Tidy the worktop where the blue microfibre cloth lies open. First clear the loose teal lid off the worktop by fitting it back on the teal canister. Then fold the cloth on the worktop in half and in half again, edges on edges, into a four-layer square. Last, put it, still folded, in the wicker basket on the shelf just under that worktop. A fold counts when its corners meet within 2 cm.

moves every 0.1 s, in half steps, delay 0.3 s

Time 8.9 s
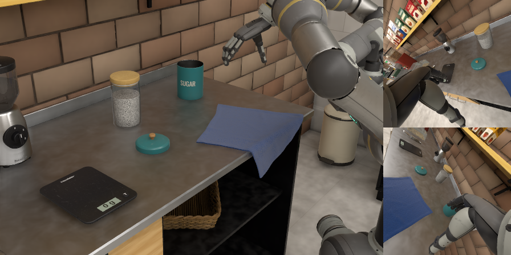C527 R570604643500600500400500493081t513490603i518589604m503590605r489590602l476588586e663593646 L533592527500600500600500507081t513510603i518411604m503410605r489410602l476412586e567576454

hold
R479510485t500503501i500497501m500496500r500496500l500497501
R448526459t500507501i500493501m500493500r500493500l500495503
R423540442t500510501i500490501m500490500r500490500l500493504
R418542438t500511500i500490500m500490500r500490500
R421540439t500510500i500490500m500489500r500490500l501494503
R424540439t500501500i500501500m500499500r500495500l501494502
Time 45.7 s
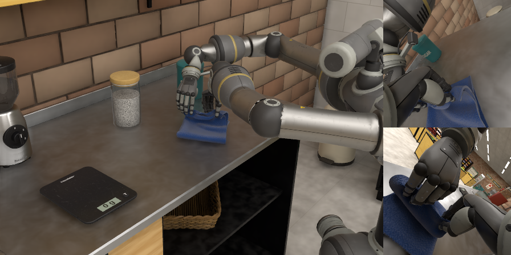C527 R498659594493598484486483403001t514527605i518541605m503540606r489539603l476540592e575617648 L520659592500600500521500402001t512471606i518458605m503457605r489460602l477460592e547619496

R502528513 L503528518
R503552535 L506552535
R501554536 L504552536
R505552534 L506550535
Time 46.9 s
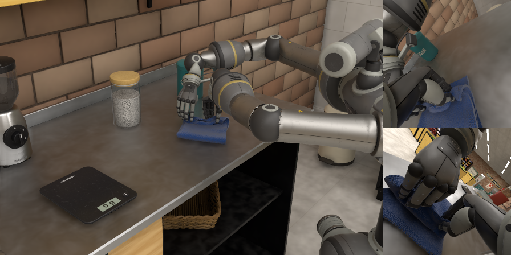C527 R498667597493598483486483403001t514527605i518541605m503540606r489539603l476540592e575620649 L521667597500600500521500402001t512471606i518458605m503457605r489461602l477460592e547624499

R499500506503498490500t502524490i498491495m501499497r499508501l498507502 L502500506t503475489i499509496m501501498r499492502l497493502
R497500507504498492500t499499500i500514502m500519501r498521502l497523502 L500500507t501503499i500486502m500486501r498477502l496477502
R499500506505498496500t499479501i500529501m500533501r500530500l499530500 L500500507t500523499i500472500m500471500r500465501l499470500
R500500507504500499500t499473500i500529499m501527499r500523499l503526497 L500498507t500529500i499471499m500474500r501473498l502477498
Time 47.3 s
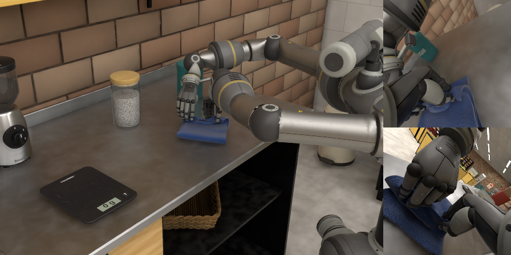C527 R498667597495599484486483402001t514527605i518541605m503540606r489539603l476540592e575620648 L521667597500600500521500402001t512471606i518458606m503456605r489461602l477460592e547625499

R502500506504500499500t499479499i500520498m501514498r502512498l504513498 L500500507t500523499i499481498r502487498l502487498
R502500506504500499500t500492499m500506498r501508499l502507498 L500500507t500509499i499492499r501496498l502493498
R501500509507500500500i500502500 L501500509e501492509
R504498526518500497500 L504498529503500500500t500499500l501497499
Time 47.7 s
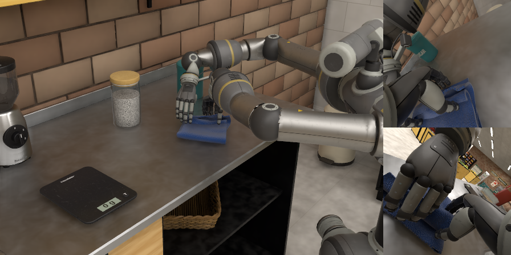C527 R498667599498599487486487402050t513508605i518570606m503571606r488569603l476572593e573619647 L521667599500600500521500402050t513492605i518430606m503429606r489427603l475430593e547625501

R506494545528500495500 L511492549506500501500
R507476547526500496500 L524474550506500501500
R507452537519500499500 L532450531
R508432514512500499500 L542436500501498502500
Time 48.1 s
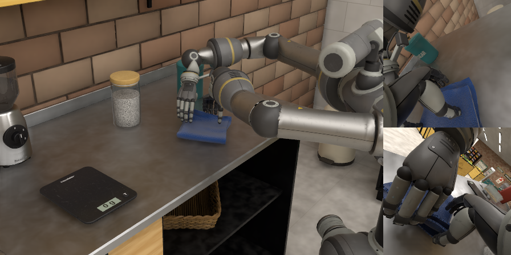C527 R499667603500600497486497401059t513504605i518575606m503575605r489574603l477576591e574618647 L522667603500600501521501402058t513496604i517425606m503426606r489425602l476423591e548624504

R509428489 L545438470500496500500e491450457
R510452446506500498500 L538456436499494498500e485456427
R514482411509500499500 L534476411497492500500e485466407
R518502391509500499500e476490480 L531486399497492500500e488476398
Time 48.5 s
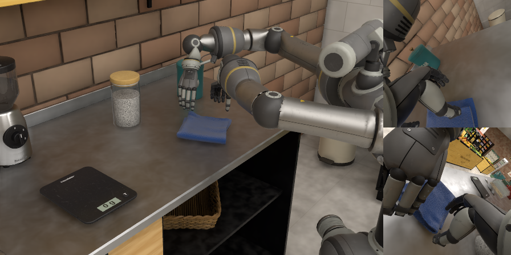C527 R500656609501600509486509401059t513504605i518575606m503575605r489575603l477576591e575613648 L529657607499600503521503402057t513495604i517425606m503426606r489425602l476423591e549619508

R519504390509500499500e471488474 L529486397499492498500e495478397
R519510393509500499500e464486467 L524488396498492497500e502482400
R517516397509500499500 L517488394496490498500
R512540425506500498500 L509488393496486498500
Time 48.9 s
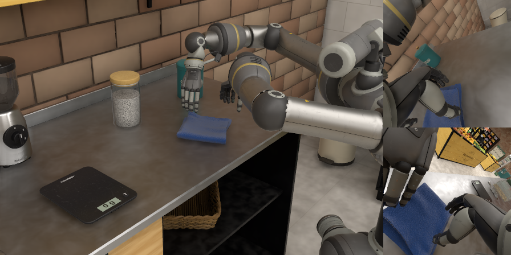C527 R503652591502599515486515402058t513504605i518575606m503575605r489575603l477576591e572609645 L536651589499600502527502404057t513495604i517425606m503426606r489425602l476423591e546611489

R508558457503500500500 L503488394497484500500
R504546482 L494490396499482498500e527490401
L485490395500480500500e534492404
R500500500 L480488394500478500500e539496407
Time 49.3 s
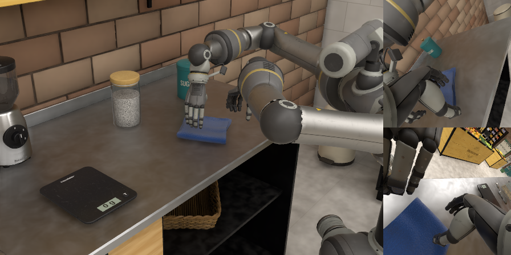C527 R507658573503598521486521403058t513504605i518575606m503575605r489575603l477576591e565606638 L540648566500600500536500407057t513495604i517425606m503426606r489425602l476423591e548608468

L477488396499480498500e544500411
L475490397499480498500e548504416
L477490396500480500500e553506420
L477490396500480500500e557506425
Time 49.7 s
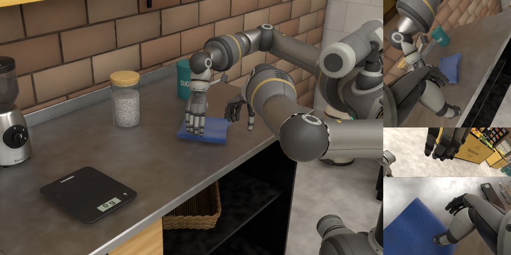C527 R507662571503598521486521403058t513504605i518575606m503575605r489575603l477576591e564608637 L536646543500600501549501413057t513495604i517425606m503426606r489425602l476423591e555607446

L477490396499480498500
L477492396497478500500
L477492396498478501500
L477490396500480500500
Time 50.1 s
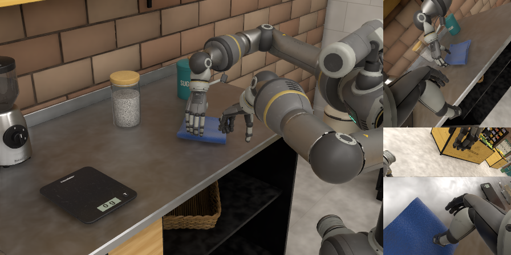C527 R507662571503598521486521403058t513504605i518575606m503575605r489575603l477576591e564608637 L531644521500600501562500421057t513495604i517425606m503426606r489425602l476423591e566608429

L477490403500482500500e559506455
L485494439500488500500
L495496479
L499500498
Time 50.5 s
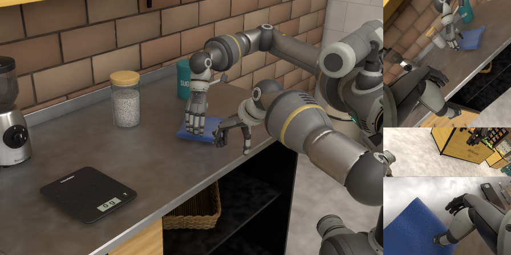C527 R507662571503598521486521403058t513504605i518575606m503575605r489575603l477576591e564608637 L526642499500600501573500432057t513495604i517425606m503426606r489425602l476423591e579611416

hold
hold
R500500500
R500500500 L500498503
hold
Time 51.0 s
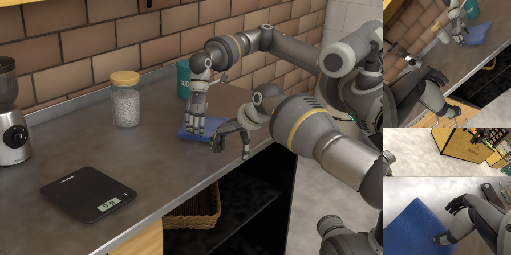C527 R507662571503598521486521403058t513504605i518575606m503575605r489575603l477576591e564608637 L525641493500600501575500434057t513495604i517425606m503426606r489425602l476423591e584611412

hold
hold
R522498534493500500500t500503500i500498500m500496500r500497500l500497500
R542498566486500501500t500507500i500495500m500493500r500494500l500493500
R553498583482500503500t500510500i500492500m500490500r500491500l500491500
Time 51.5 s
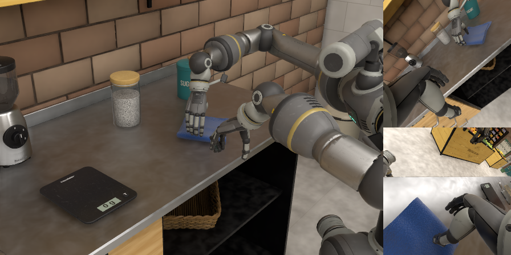C527 R507662571503598521486521403058t513504605i518575606m503575605r489575603l477576591e564608637 L525641494500600500575500434057t513495604i517425606m503426606r489425602l476423591e584611413

R552500579482500503500t500510500i500490500m500495500r500495500l500495500 L501498502
R546506570484500502500t500504500i500496500m500495500r500495500l500495500
R541508564488500501500t500503500i500496500m500496500r500496500
R539512561490500500500t500503499i500497499m500498500 L500500500
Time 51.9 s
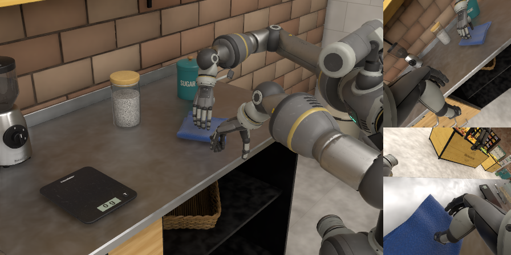C527 R514662582501599512486512402046t513510605i518570606m503568605r489569603l477569592e575611647 L525641494500600500575500434057t513495604i517425606m503426606r489425602l476423591e584611413

R534512554491500501500t501513497i500491498m500497499
R522510534t500501500i500499500m500499500
R508504511
hold
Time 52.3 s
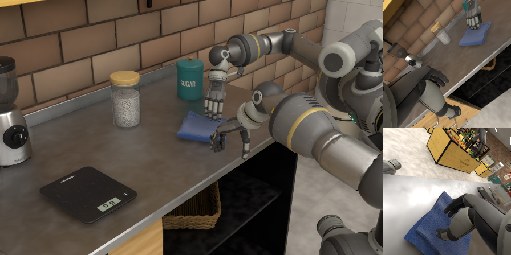C527 R523663596500600503486502401034t513516604i517563605m503563605r489563603l477564592e591617657 L525641494500600500575500434057t513495604i517425606m503426606r489425602l476423591e584611413

hold
hold
R497510500502500499500
R494522499503500498500
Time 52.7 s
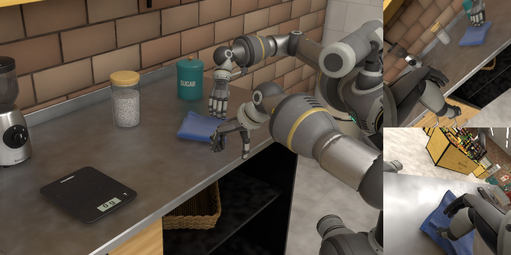C527 R526665600499600500486500401032t513517604i518562605m503562605r489563603l477564592e596619659 L525641494500600500575500434057t513495604i517425606m503426606r489425602l476423591e584611413

R494526499504500499500
R496522498504500499500
R499514498
hold
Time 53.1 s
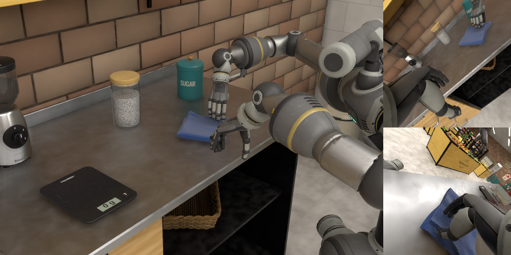C527 R525668600500600502486502401032t513517604i518562605m503562605r489563603l477564592e595619658 L525641494500600500575500434057t513495604i517425606m503426606r489425602l476423591e584611413

hold
Rm500501500
Rt500501500i500498500m500499500r500497500l500498500
R499500498t500505500i500495500m500495500r500494500l500495500
R499502496i500495500r500494500l500495500
R498502494t500504500i500494500m500495500r500494500l500495500
R499502496t500504500i500494500m500495500r500494500l500495500
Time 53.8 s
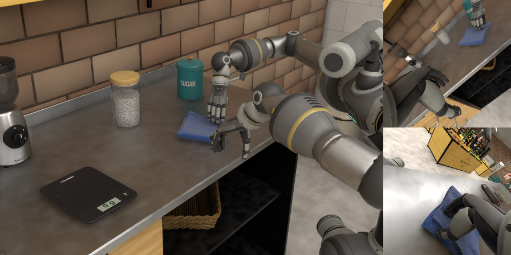C527 R525670600501600503486503401032t513517604i518561605m503562605r489562603l477564592e594619658 L525641494500600500575500434057t513495604i517425606m503426606r489425602l476423591e584611413

R499502496t500504500i500494500m500495500r500494499l500495500
R499502496t500504500i500494500m500495500r500494499l500495500
R498502494t500504500i500493500m500495500r500494500l500495500
R499502496t500505500i500493499m500495500r500495500l500495500
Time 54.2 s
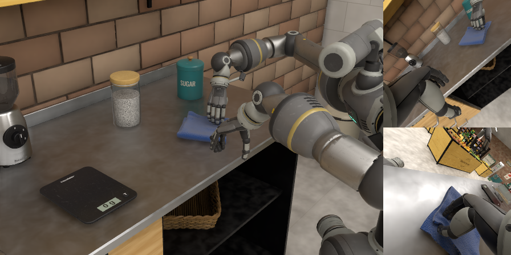C527 R525670599501600503486503401020t513522604i518555606m503555605r489554603l477557592e593619658 L525641494500600500575500434057t513495604i517425606m503426606r489425602l476423591e584611413

R499502496t499505500i500493499m500495500r500495500l501495500
R499502496t499505500i500493499m500495500r500494500l501495500
R501502494t500506500m500495500r500495500l500495500
R501502494t500508499i500494498m500494499r501494500l500495500
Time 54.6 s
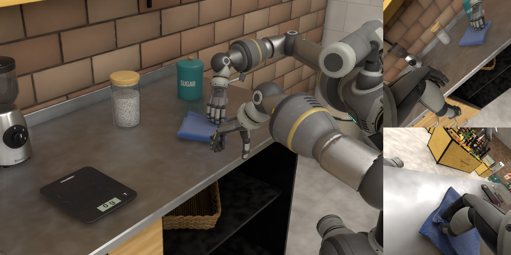C527 R525670598501600503486503401009t513527605i518547606m503549605r489547602l476550592e592618657 L525641494500600500575500434057t513495604i517425606m503426606r489425602l476423591e584611413

Rt500504499i500494498m500494499l500495500
R499500498m500493499l500496500
Rt500513496i499496498m501497498
Rt502527490i498490495m501495496
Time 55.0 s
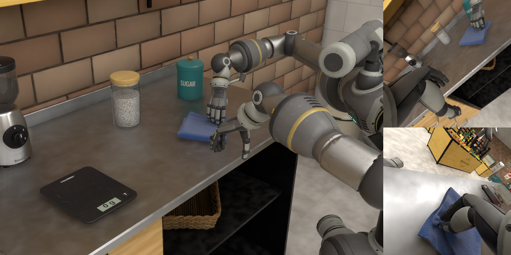C527 R525670597501600504486504401003t513528606i518543606m503545606r489541603l477544592e592618657 L525641494500600500575500434057t513495604i517425606m503426606r489425602l476423591e584611413

R498494501t504538481i498483491m501491494
R500490500t505539478i498480490m501489494
R500492500
R500496500
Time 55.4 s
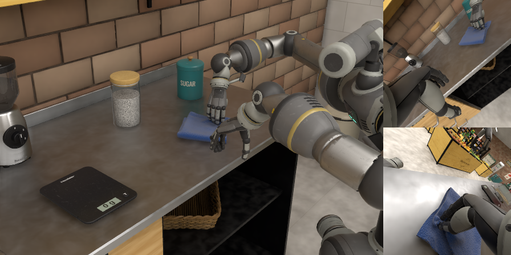C527 R525670596501600504486504401002t513529605i518543606m503544606r490538603l476540592e591618657 L525641494500600500575500434057t513495604i517425606m503426606r489425602l476423591e584611413

Rt505537479
hold
Ri498478489
hold
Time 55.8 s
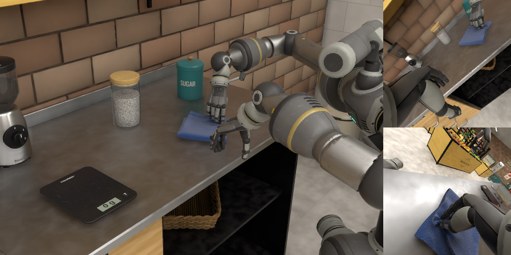C527 R524669596501600503486503401000t512532605i518544606m501542605r490538602l476540592e592618657 L525641494500600500575500434057t513495604i517425606m503426606r489425602l476423591e584611413

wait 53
R502500503
R502500506
R503498508
R503498508
hold
R501500502
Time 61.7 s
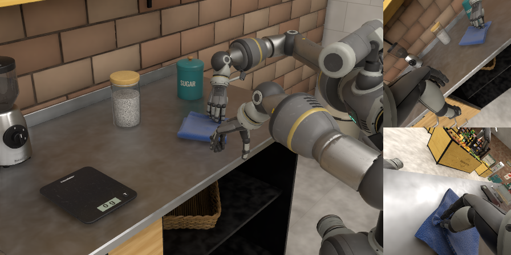C527 R525669597501600503486503401000t512533605i518545606m501542605r490538602l476540592e592618657 L525641494500600500575500434057t513495604i517425606m503426606r489425602l476423591e584611413

hold
hold
hold
hold
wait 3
